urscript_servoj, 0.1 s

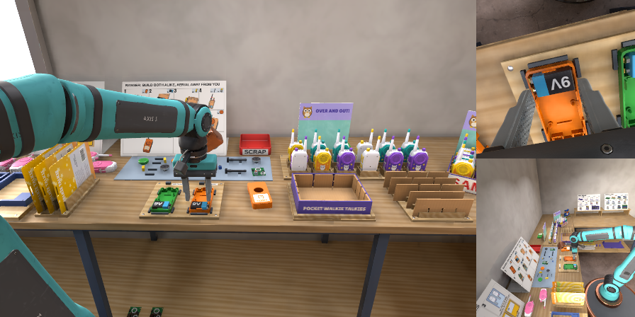R joints -33 -18 128 0 70 -23, 387 214 51, 0 1 -100, -83 56 0, 48. Base. Camera 97 -479 523, 47 77 -43, 85 -53 -2
servoj([-0.5806, -0.3217, 2.2316, 0.0015, 1.2235, -0.3943])
rq_move(144)
set_base([0.000, 0.000, 0.0000])

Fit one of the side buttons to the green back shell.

servoj([-0.6943, -0.2885, 2.1709, 0.0015, 1.2517, -0.3241])
rq_move(154)
set_base([0.000, 0.000, -0.0002])
